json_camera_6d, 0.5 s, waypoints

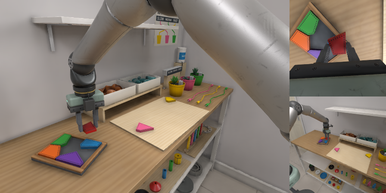R -199 103 601, -4 93 36, 82 -18 54, 42. Base. Camera 401, 3 -93 -36
{"arm": {"position": [-0.199, 0.103, 0.601], "rotation": [-0.569, -0.314, 0.760, 0.822, -0.177, 0.542], "gripper": 0.042}, "base": [0.000, 0.000, 0.000]}

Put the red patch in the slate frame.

{"arm": {"position": [-0.230, 0.108, 0.600], "rotation": [-0.828, -0.230, 0.511, 0.560, -0.283, 0.779], "gripper": 0.040}, "base": [0.000, 0.000, 0.000]}
